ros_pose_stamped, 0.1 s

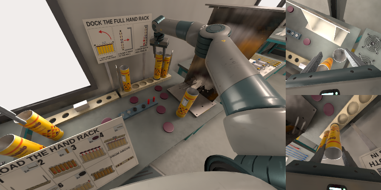R 875 -314 253, 29 -24 -93, 61 79 -1, 62. L 362 447 275, -20 -28 -94, -79 61 -2, 96. Base. Camera 133 -14 624, 66 -14 -73, -21 -98 0
right_pose: {position: {x: 0.8746, y: -0.3143, z: 0.2530}, orientation: {x: 0.318, y: 0.929, z: -0.066, w: 0.179}}
right_gripper: {position: 0.0617}
left_pose: {position: {x: 0.3616, y: 0.4473, z: 0.2748}, orientation: {x: 0.432, y: -0.885, z: 0.084, w: 0.152}}
left_gripper: {position: 0.0962}
base: {forward: 0.0000, left: 0.0000, turn_left: 0.000}

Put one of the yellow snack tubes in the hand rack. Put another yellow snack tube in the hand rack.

right_pose: {position: {x: 0.8745, y: -0.3145, z: 0.2531}, orientation: {x: 0.319, y: 0.929, z: -0.066, w: 0.179}}
right_gripper: {position: 0.0523}
left_pose: {position: {x: 0.3411, y: 0.4712, z: 0.2666}, orientation: {x: 0.402, y: -0.899, z: 0.070, w: 0.160}}
base: {forward: 0.0000, left: 0.0001, turn_left: 0.000}
